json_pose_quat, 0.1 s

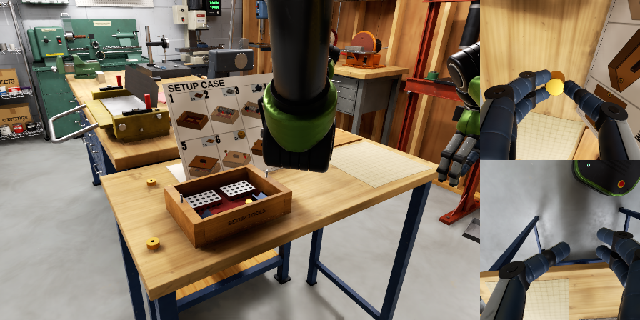R 412 -225 129, 0 0 -100, -50 87 0, 31, tips 0 3 139, 12 51 147, -12 51 147. L 635 93 117, -4 -4 -100, 82 56 -6, 13, tips 0 12 147, 12 -19 148, -12 -19 148. Base. Camera -178 260 427, 91 -2 -41, -2 -100 0
{"right": {"position": [0.412, -0.225, 0.129], "rotation": [0.000, -0.257, 0.966, 0.001], "gripper": 0.031, "thumb": [0.000, 0.003, 0.139], "index": [0.012, 0.051, 0.147], "middle": [-0.012, 0.051, 0.147]}, "left": {"position": [0.635, 0.093, 0.117], "rotation": [0.010, -0.467, -0.884, 0.026], "gripper": 0.013, "thumb": [0.000, 0.012, 0.147], "index": [0.012, -0.019, 0.148], "middle": [-0.012, -0.019, 0.148]}, "base": [0.000, 0.000, 0.000]}

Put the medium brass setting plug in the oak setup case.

{"right": {"position": [0.412, -0.224, 0.130], "rotation": [0.000, -0.257, 0.966, 0.000], "middle": [-0.012, 0.052, 0.146]}, "left": {"position": [0.579, 0.144, 0.131], "rotation": [0.019, -0.475, -0.879, 0.037], "gripper": 0.000, "thumb": [0.000, -0.008, 0.137], "index": [0.012, -0.002, 0.142], "middle": [-0.012, -0.001, 0.141]}}
